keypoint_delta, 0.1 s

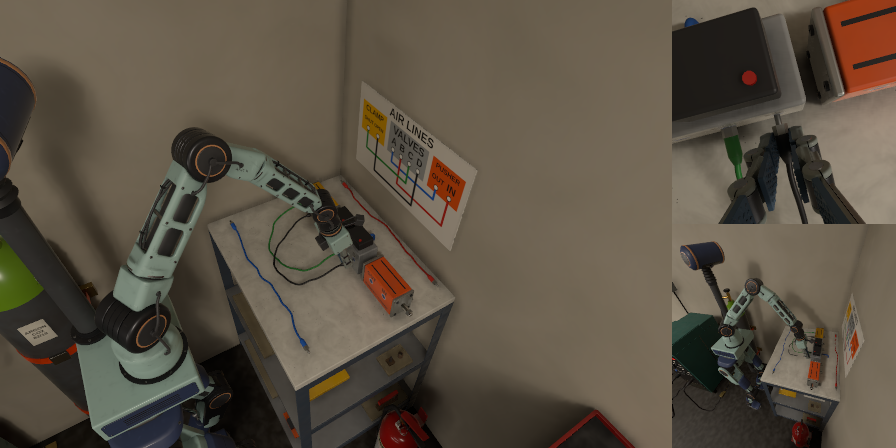R 52 1020 827, 25 96 15, 52 0 -85, 13. Base. Camera 1947, 2 72 69, 100 -2 0

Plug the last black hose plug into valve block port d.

R505500503507500489493500512 B500500500
